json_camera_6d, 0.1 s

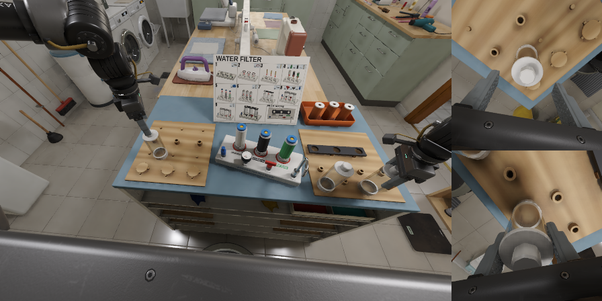R 531 88 538, 0 60 80, 43 -72 54, 56. L -279 -93 562, 0 60 80, 42 73 -54, 77. Camera 1467, 0 -60 -80
{"right": {"position": [0.531, 0.088, 0.538], "rotation": [-0.903, -0.345, 0.256, 0.430, -0.720, 0.545], "gripper": 0.056}, "left": {"position": [-0.279, -0.093, 0.562], "rotation": [0.906, -0.342, 0.249, 0.423, 0.726, -0.542], "gripper": 0.077}}

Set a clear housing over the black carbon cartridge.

{"right": {"position": [0.531, 0.086, 0.536], "rotation": [-0.903, -0.345, 0.256, 0.430, -0.721, 0.543], "gripper": 0.046}, "left": {"position": [-0.279, -0.093, 0.562], "rotation": [0.906, -0.342, 0.249, 0.423, 0.726, -0.542], "gripper": 0.077}}
